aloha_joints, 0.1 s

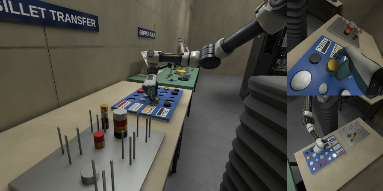R joints 19 51 63 85 -97 -79, 361 -500 42, -18 8 -98, 43 90 0, 38, tips 15 20 124, 24 73 126, 6 72 125, -10 43 56, -22 41 51. Torso joints 457. Base. Camera 463 276 339, -5 -94 -34, -100 4 3
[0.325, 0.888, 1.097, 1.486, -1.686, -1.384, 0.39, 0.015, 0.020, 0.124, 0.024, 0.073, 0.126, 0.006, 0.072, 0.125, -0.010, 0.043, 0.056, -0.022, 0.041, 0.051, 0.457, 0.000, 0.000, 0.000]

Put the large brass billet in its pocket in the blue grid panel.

[0.342, 0.877, 1.074, 1.469, -1.691, -1.397, 0.24, 0.019, 0.053, 0.113, 0.022, 0.054, 0.121, 0.006, 0.056, 0.119, -0.010, 0.042, 0.056, -0.021, 0.041, 0.052, 0.457, 0.000, 0.000, 0.000]
